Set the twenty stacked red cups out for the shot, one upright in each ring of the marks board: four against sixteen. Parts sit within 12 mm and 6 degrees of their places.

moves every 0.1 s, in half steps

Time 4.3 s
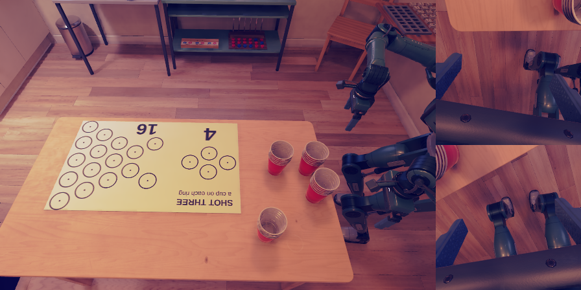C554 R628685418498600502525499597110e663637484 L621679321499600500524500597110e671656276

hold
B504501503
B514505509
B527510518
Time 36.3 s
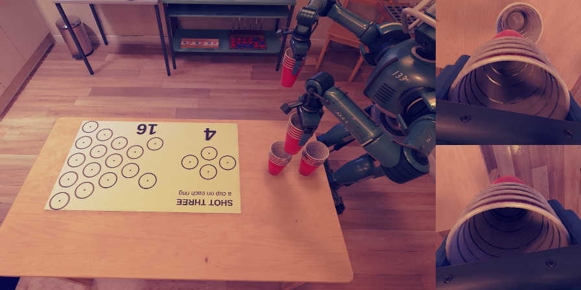C554 R580670483498600501500499600094e618633545 L572672388500600500500500600090e620636333

B499489500
B499489500
B498490500
B498491500
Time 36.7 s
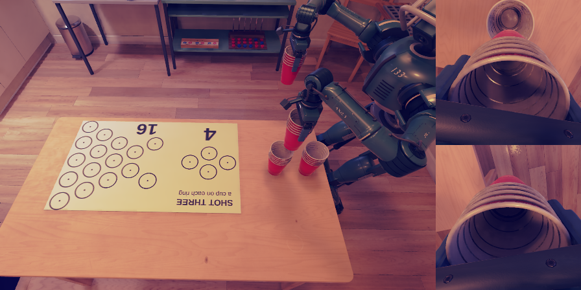C554 R580670487498600501500499600094e619633549 L572672393500600500500500600090e620636338

B499491500
B499491500
B499491500
B499492500
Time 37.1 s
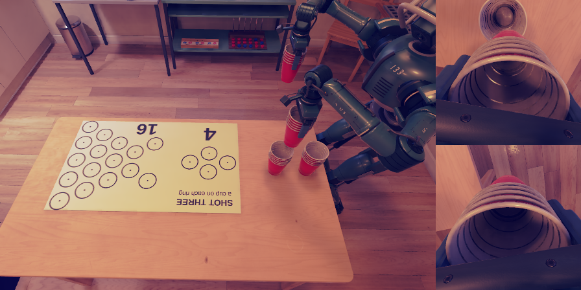C554 R581670491498600501500499600094e619633553 L573672396500600500500500600090e621636342

B499493500
B499494500
B499494500
B499494500
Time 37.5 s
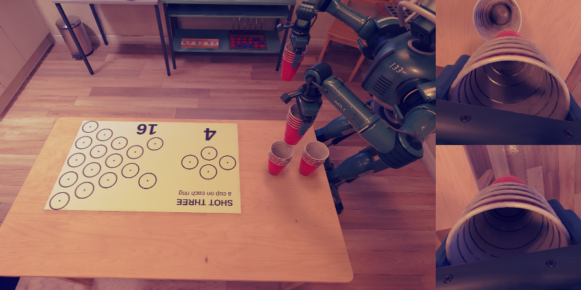C554 R581670494498600501500499600094e620633556 L573672399500600500500500600090e621636344

B499495500
B500496500
B500497500
B500498500
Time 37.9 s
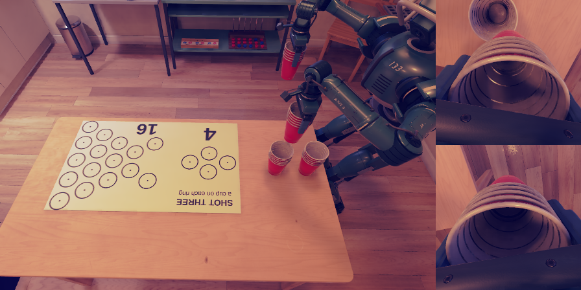C554 R581670495498600501500499600094e620633558 L573672401500600500500500600090e622636346

B500498500
hold
B499497500
B498492500
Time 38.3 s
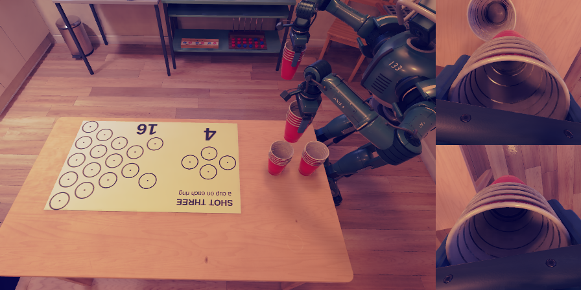C554 R582670496498600501500499600094e620633559 L574672402500600500500500600090e622636347

B498484500
B497478500
B497479500
B498486501
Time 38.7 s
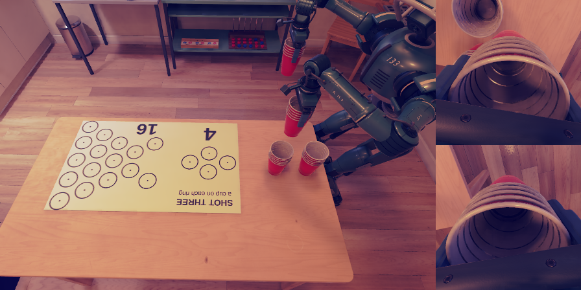C554 R583671504498600501501499600094e621633566 L575672410500600500500500600090e623636355

B500494502
B500497507
B500494515
B500488524
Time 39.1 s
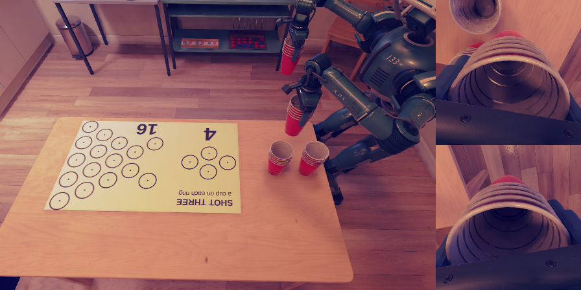C554 R582670504498600501498499600094e619633567 L576672409500600500498500600090e626636356

B501483533
B501479542
B501476550
B501473557
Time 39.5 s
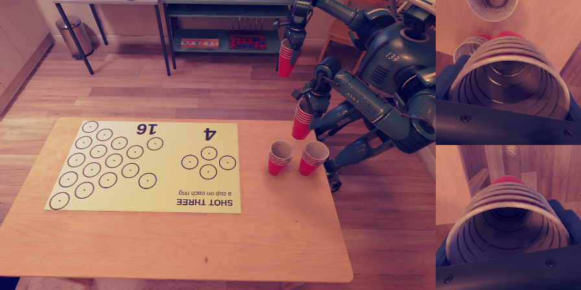C554 R578670499498600501487499599094e607633566 L583672404500600500486500599090e638636357

B502469564
B502466569
B502464573
B502463576
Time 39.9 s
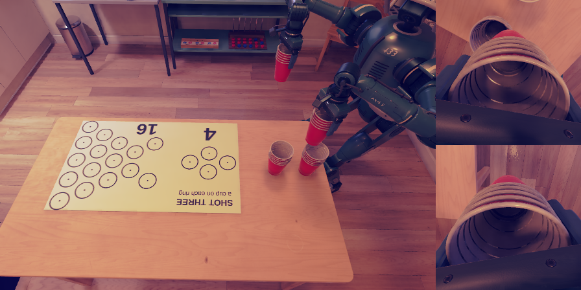C554 R572670490498600500467499594094e588633561 L596672398500600500467500594090e660636362

B503462579
B503462581
B503461581
B503462580
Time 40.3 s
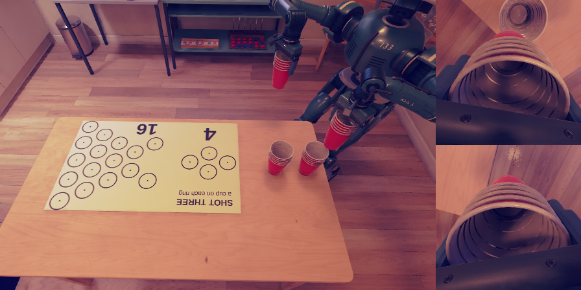C554 R568670477498600500446499584094e567633550 L613672393500600500445500584090e683636373

B503462578
B503464575
B502466571
B502469566
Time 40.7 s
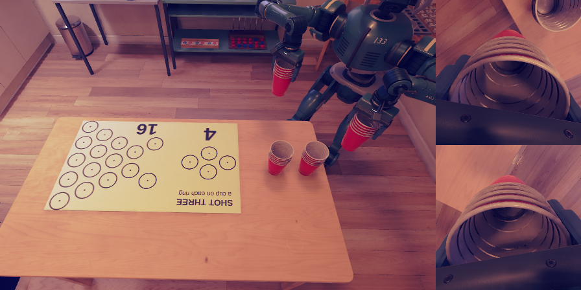C554 R567670464498600499429499570094e549633535 L629672392500600499428500570090e702636389

B502471560
B501474553
B501478546
B500482538
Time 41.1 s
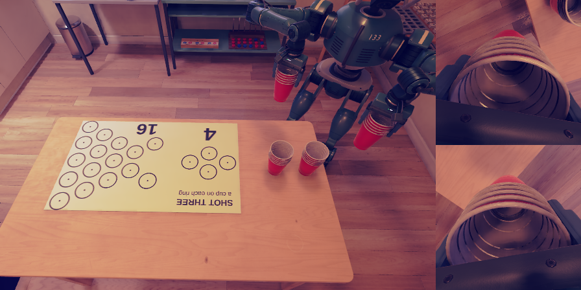C554 R568670455498600499418499558094e539633522 L641672394500600499418500557090e713636402

B500486529
B500490520
B500495511
hold
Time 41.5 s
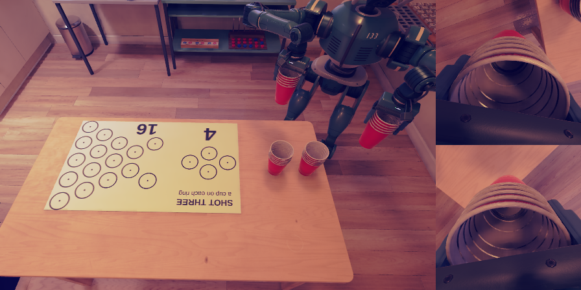C554 R569670451498600499415499552094e536633517 L645672395500600499414500552090e717636408

B500500500
B500499501
B500498503
B500498505
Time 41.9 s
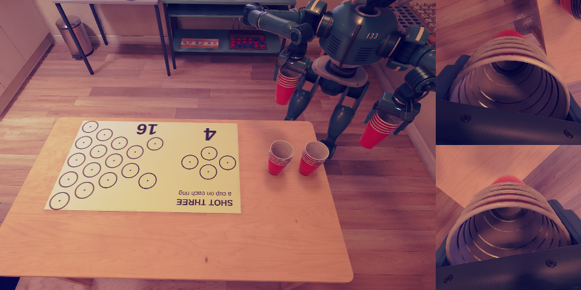C554 R569670451498600499415499552094e535633516 L646672396500600499414500551090e717636408

B500497506
B500497506
B500496507
B500496508
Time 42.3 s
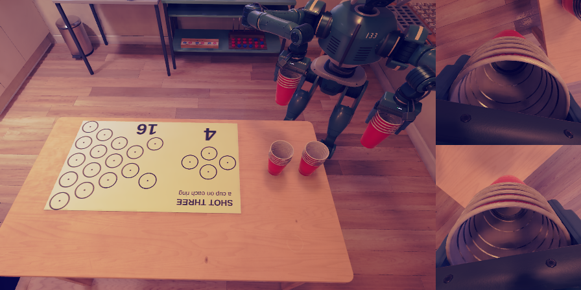C554 R569670450498600499414499551094e534633515 L647672396500600499413500550090e718636410

B500495510
B500495510
B500495511
B500495512
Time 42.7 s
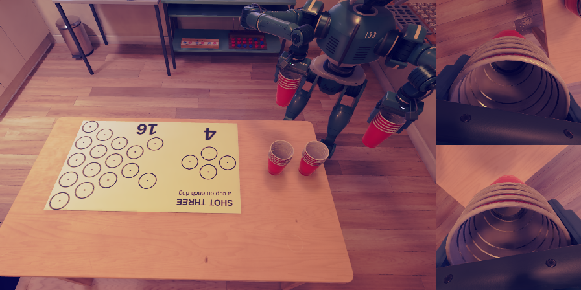C554 R569670449498600499412499548094e533633512 L649672397500600499412500548090e720636413

B500494513
B500493513
B501493514
B501493515
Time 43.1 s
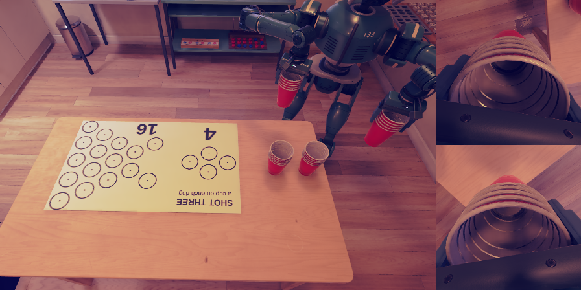C554 R570670447498600499410499544094e531633508 L652671398500600499410500544090e722636417

B500493516
B500492516
B500492516
B500491517
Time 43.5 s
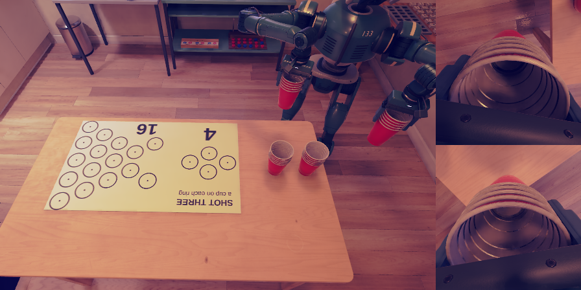C554 R571670444498600499408499540094e529633504 L655672399500600499408500540090e724636421

B500491518
B500491518
B500492518
B500492518
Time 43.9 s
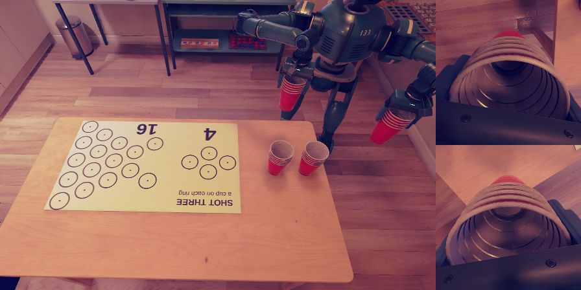C554 R572670441498600498406499535094e527633499 L658672401500600499406500535090e726636427

B500491518
B500491518
B500491519
B500491519
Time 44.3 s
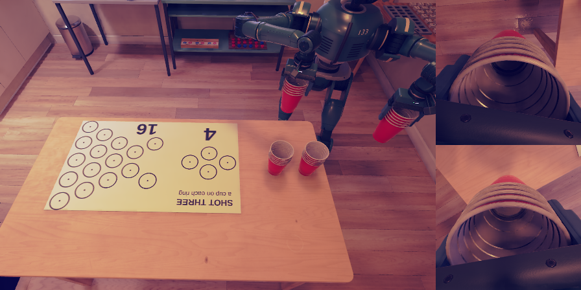C554 R574670439499600498405499531094e526633494 L661672403500600499405500530090e728636432

B501491519
B501491518
B500491518
B500491518
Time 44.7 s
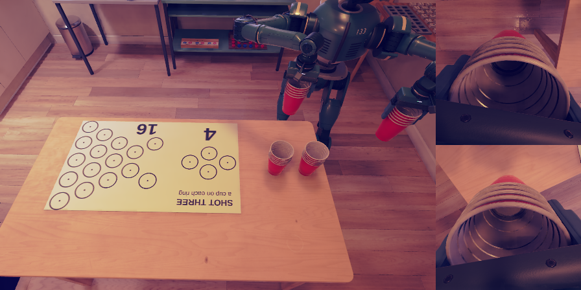C554 R575670436499600498403499525094e524633488 L665672405500600500403500524090e730636438

B500492518
B500492517
B500492516
B500492516
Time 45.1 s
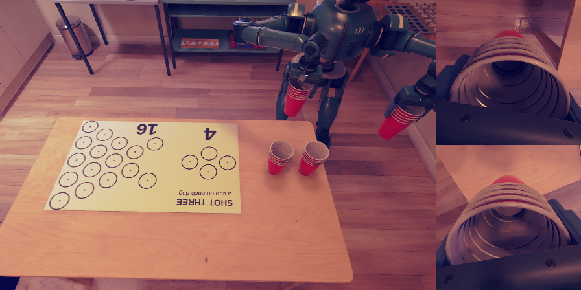C554 R577670433499600498402499520094e523633483 L668672407500600500402500519090e731636444

B500493516
B500493515
B500493514
B500493513
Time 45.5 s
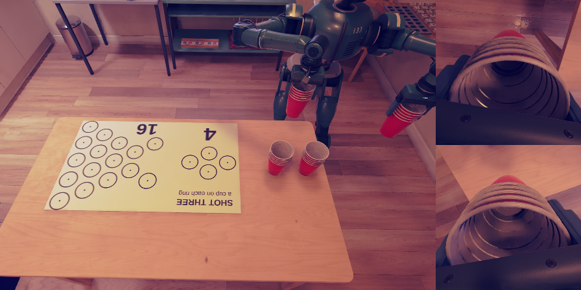C554 R578670432499600498401499516094e523633479 L671672409500600500401500515090e732636448

B500494513
B500494512
B500495511
B500495510
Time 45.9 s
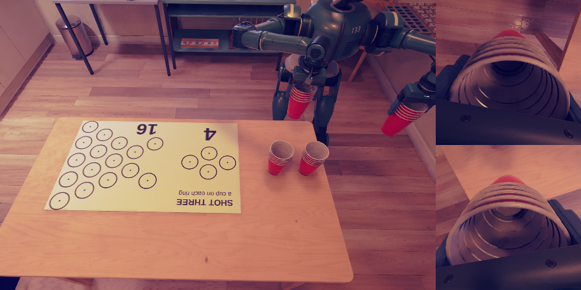C554 R580670430499600498401499512094e522633475 L673672411500600500401500511090e733636452

B500496509
B500496508
B500496507
B500497507
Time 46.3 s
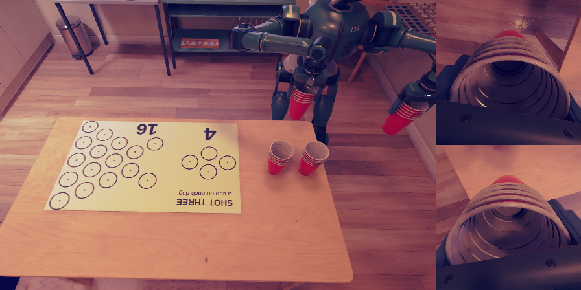C554 R581670429499600498400499510094e522633473 L674672412500600500400500509090e733636455

B500497506
B500498504
B500498503
hold
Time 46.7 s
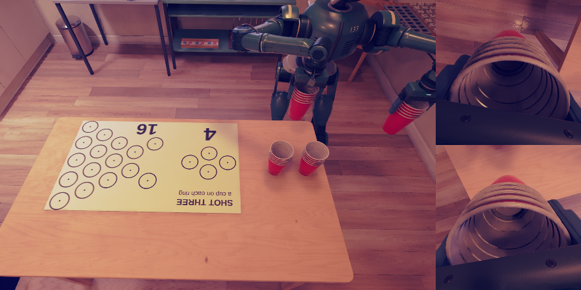C554 R581670428499600498400499508094e522633471 L675672413500600500400500508090e733636456

hold
B500500502
B500498505
B500495509
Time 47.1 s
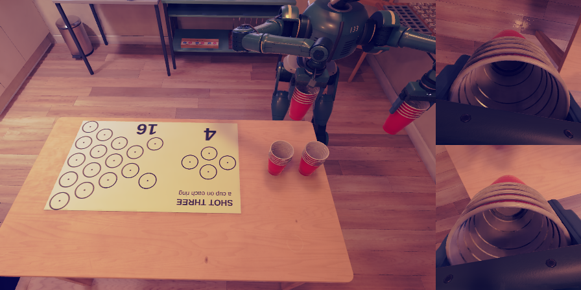C554 R582670428499600498400499507094e522633471 L675672413500600500400500507090e733636457

B500493513
B500493515
B500493515
B500493514
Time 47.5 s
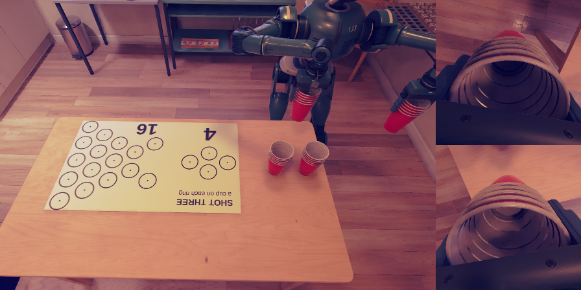C554 R583670426499600498400499503094e522633466 L677672415500600500400500503090e733636462

B501494512
B501496508
hold
B500499500
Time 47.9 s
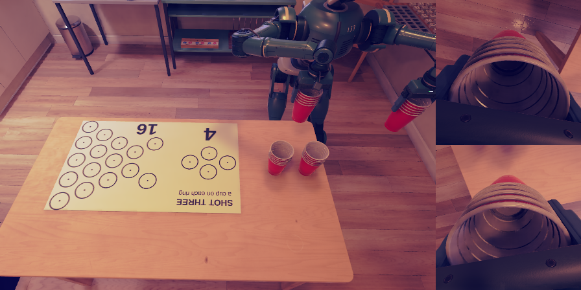C554 R584670425499600498400499501094e522633464 L678672416500600500400500500090e733636464

B500497500
B500493500
B500490500
B500488500
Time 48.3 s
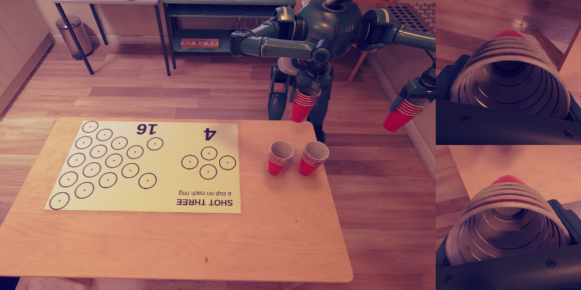C554 R581670425499600498400499501094e519633464 L676672416500600500400500500090e731636464

B500485501
B501482501
B501479500
B501477500
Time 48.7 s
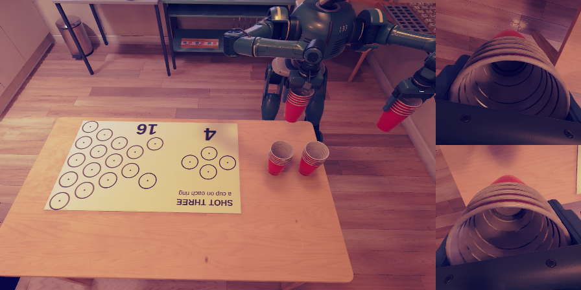C554 R574670425499600498400499501094e512633464 L669672416500600500400500500090e724636464

B501475500
B501473501
B501471501
B501469501
